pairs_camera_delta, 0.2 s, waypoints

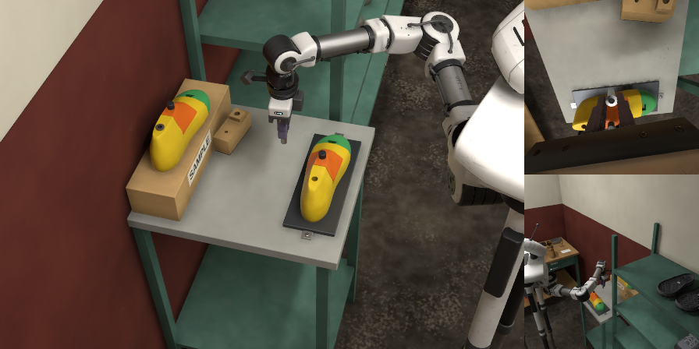R 50 -105 1738, 4 66 75, 18 -75 64, 19. Base. Camera 1402, -5 -67 -74

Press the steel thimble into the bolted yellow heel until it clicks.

position x=+38 y=+39 z=-42 rotation rx=-0.8 ry=+0.9 rz=-0.1 grip=-11 | base forward=+0 left=+0 turn_left=+0.0
